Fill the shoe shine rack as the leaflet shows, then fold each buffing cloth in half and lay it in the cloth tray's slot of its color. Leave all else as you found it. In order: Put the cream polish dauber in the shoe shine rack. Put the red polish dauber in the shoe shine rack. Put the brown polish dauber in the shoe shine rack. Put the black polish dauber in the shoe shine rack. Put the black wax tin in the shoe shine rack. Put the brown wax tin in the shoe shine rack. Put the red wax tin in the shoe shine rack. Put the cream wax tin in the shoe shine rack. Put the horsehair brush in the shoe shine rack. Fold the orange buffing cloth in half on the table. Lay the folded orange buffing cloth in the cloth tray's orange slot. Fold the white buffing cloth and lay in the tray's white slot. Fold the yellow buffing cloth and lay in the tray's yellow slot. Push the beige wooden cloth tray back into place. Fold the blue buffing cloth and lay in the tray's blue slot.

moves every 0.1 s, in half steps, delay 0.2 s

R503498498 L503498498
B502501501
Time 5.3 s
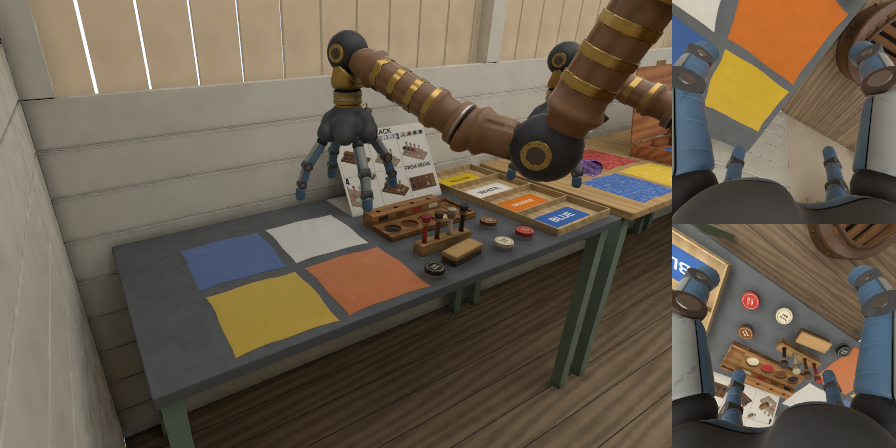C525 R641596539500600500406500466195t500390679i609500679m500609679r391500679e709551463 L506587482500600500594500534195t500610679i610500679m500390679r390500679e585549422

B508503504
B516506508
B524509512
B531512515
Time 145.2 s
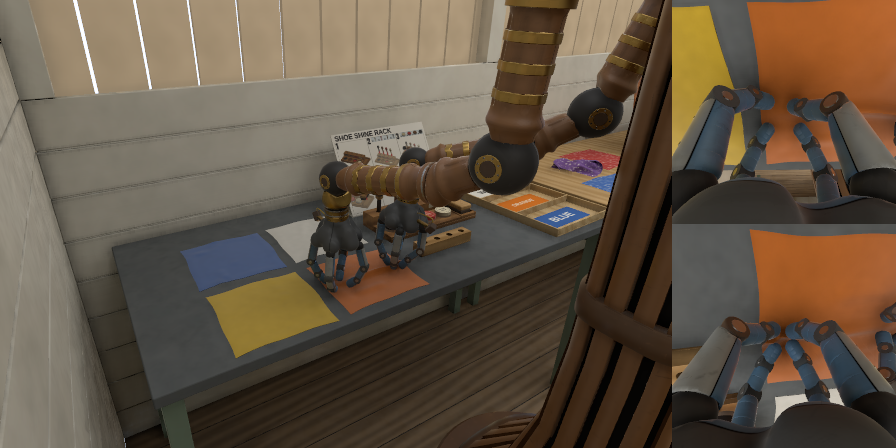C525 R540656519486599492404488527014t500481679i514500680m500515680r482502679e644551499 L499657496500600500526500596026t500516675i528500675m500470675r469500675e569556426

Rt500506499i494500499m500494499r505499500 Li498500500r501500500
Rt500506499i493500500m501494499r505499500 Lt500507504i507500504m500492504r493500504
Rt500501500i492501501m501492501r506499500 Lt500502504i503500504m500498504r497500504
Ri491501499m501491500r507500499 Li501500503r499500503
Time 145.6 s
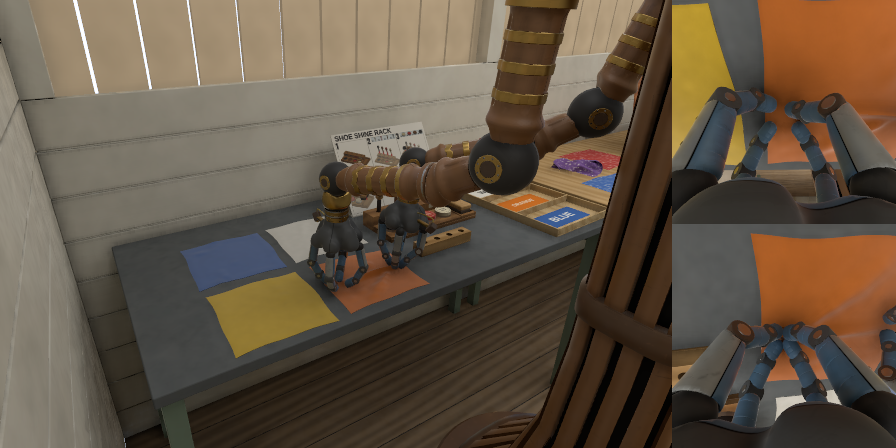C525 R540656519486599492404489527007t500485680i511499680m499511680r485501680e644551499 L499657496500600500526500596024t500515675i526500675m500471675r471500675e569556426

Rm501491498r508500498 Lt500498501i498500501m500502501r503500501
Ri494502498r510501500 Lt500496500i496500500m500504500r505500500
Rt500504498i495502498m501493497 Lt500495500i495500500r505500500
Rt500508496i489503495m500489495r509502494 Lt500495500i495500500m501505500r505500500
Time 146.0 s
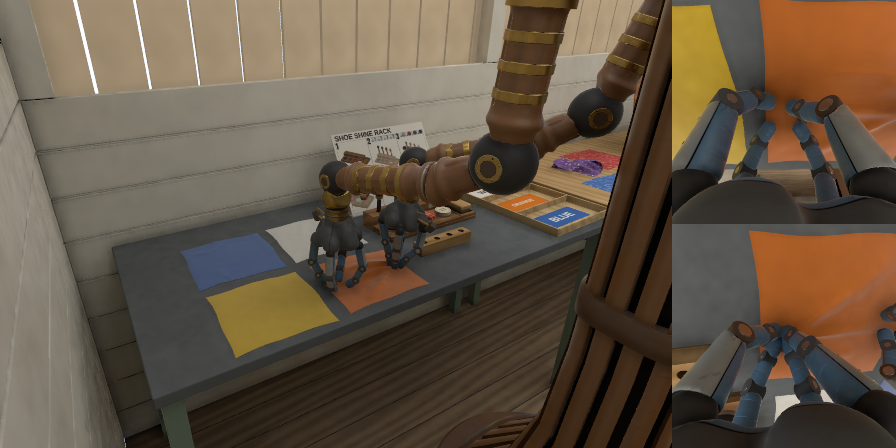C525 R539656519485599492404488527006t500483681i508498683m499508683r487499681e644550499 L499657496500600500526500596027t500516679i528500679m500470679r469500679e569556426

Rt500512495i483503492m499483492r512502490 Lt500495500i495500500m501499500r506500500
Rt500512494i481503491m499481490r513502489 Lt500495500i495500500r506500500
Lt500495500i495500500m500499500r507500499
Lt500494500i494500500r507501499
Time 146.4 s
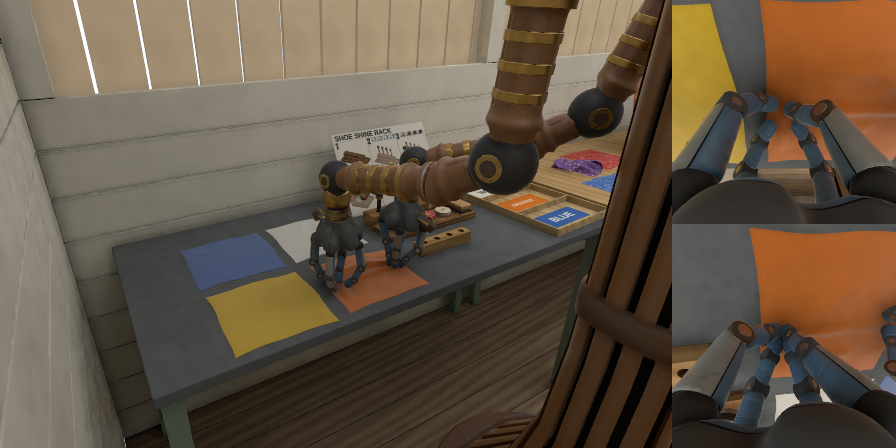C525 R540656519485599492404488527005t500485680i507497682m500510684r490499681e644551499 L499656496500600499526501596020t500510679i523500679m500470679r473500680e569556426

Lt500494501i494500500r508501499
Lt500494500i493500499
Lt500498499i493501499r507500499
Li492501498r506500499
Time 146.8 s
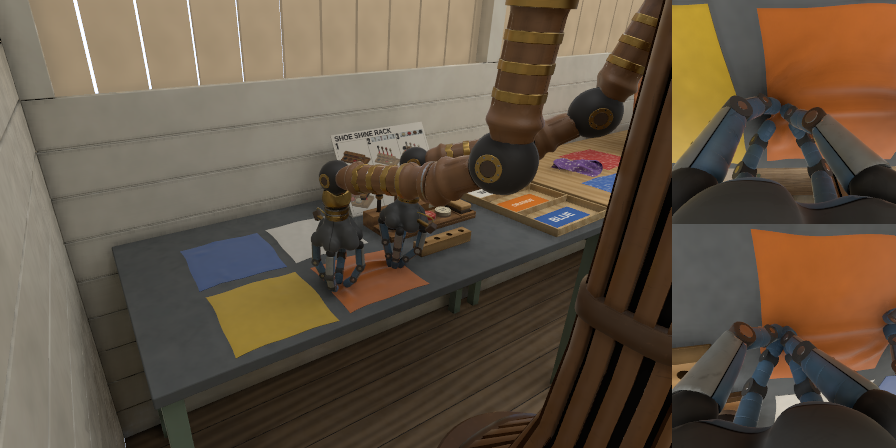C525 R540656519485599492404488527005t500485680i506498682m499510684r490499680e644551499 L499656497500600500527500596015t500504681i518499680m500469679r479500680e569556426

Li497502499r506500500
Lr506500500
Lr507500499
Lr508500499
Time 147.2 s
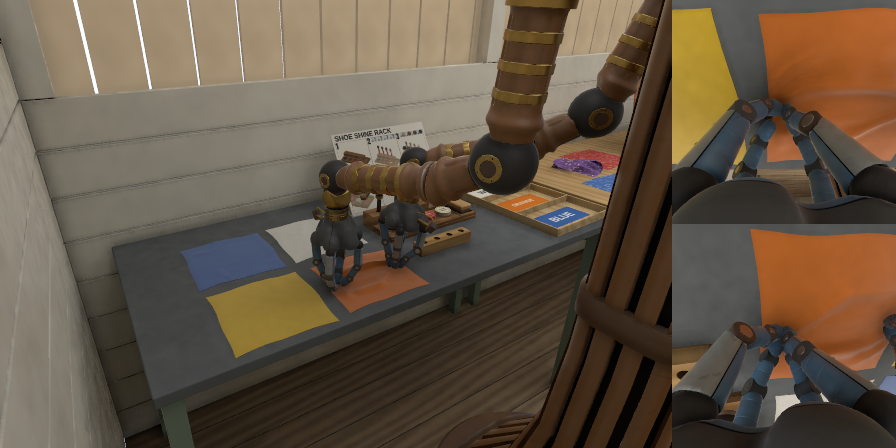C525 R540656519485599492404488527005t500485680i506498682m499510684r491499680e645551499 L499656497500600500527500596016t500505681i516499680m500469679r485500681e569556426

Lr509500499
Li498501498r510499499
Lr511499499
Lt500495498i495500498m500502499r512499497
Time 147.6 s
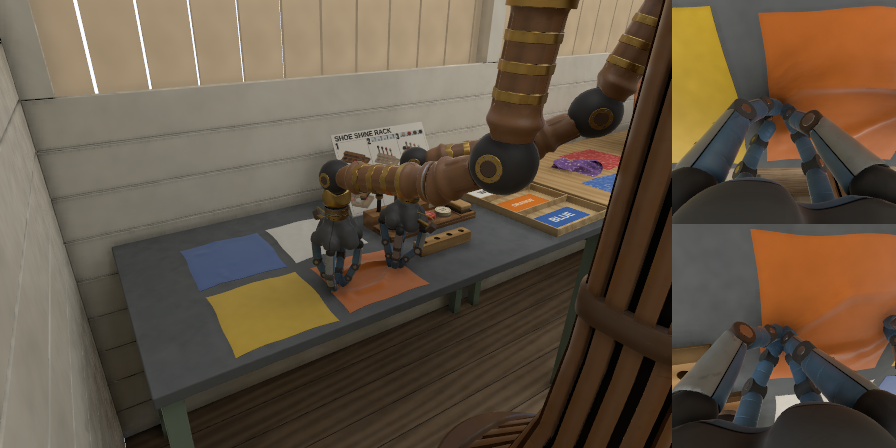C525 R540656519485599492404487527005t500486680i506498682m499510684r491499680e644551499 L499656496500600500526500596017t500506681i516500680m500469679r487500683e569556426

Lt500492496i490500496m500507497r513500492
Lt500488494i486500493m500511495r517500488
Lt500488494i487500493r518500488
Lr518500489
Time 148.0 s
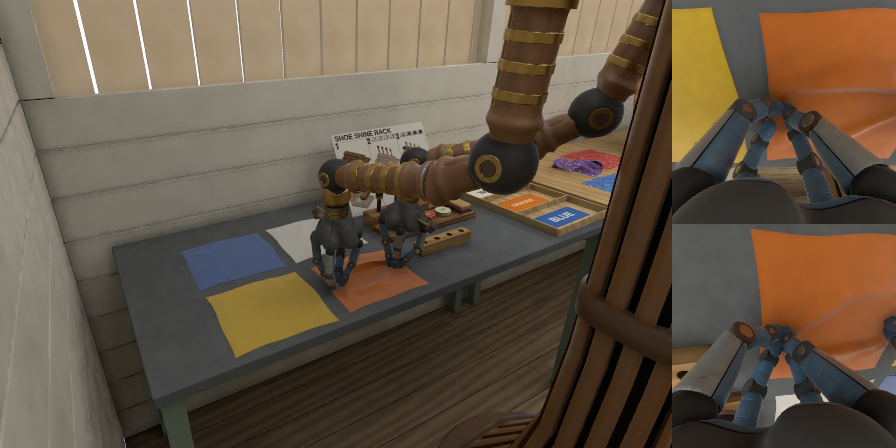C525 R540656519485599492404487527005t500486680i506498682m499510684r491499680e644551499 L499656497500600500526500596008t500505681i513498679m500477676r487499682e569556426

hold
Lm500501500
R501508497 L499508494
R500500500 L500500500500500500500
hold
Rm501480490
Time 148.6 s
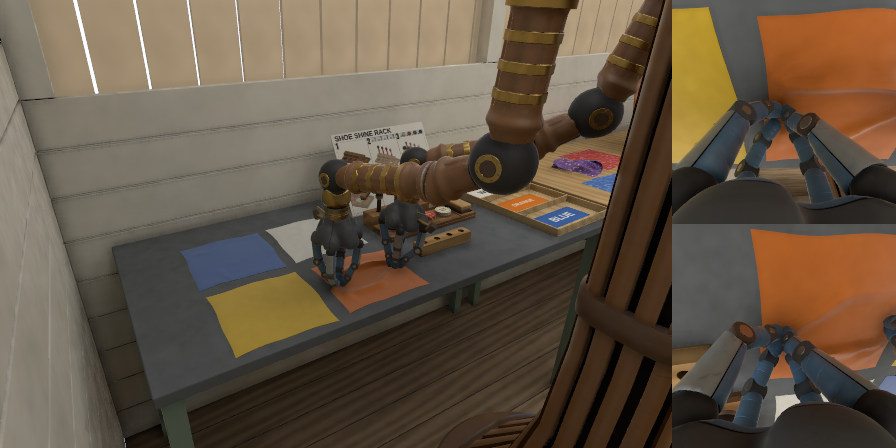C525 R540656519485599492404487527005t500486680i506498682m499510684r491499680e645551499 L499656497501600500526500596003t500503680i513497679m500481674r487498682e569556426

L503500496
hold
R503500498
Rt500509495
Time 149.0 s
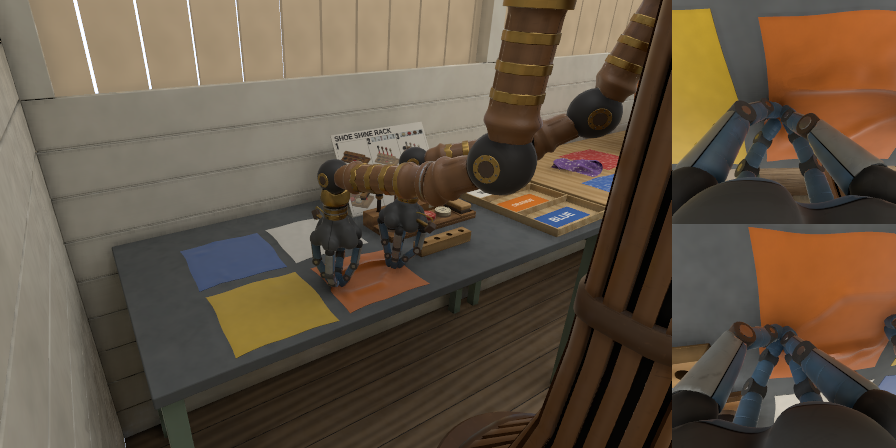C525 R539656519485599492404487527005t500486679i506498682m499510684r491498679e645551499 L499656497501600500526500596002t500503680i513497679m500481674r488497682e569556426

hold
R503498498 L502498499
R503496498 L502496499
R502494499 L502494499
R502490499t500507497i488502494m501483492r509502495 L503490501
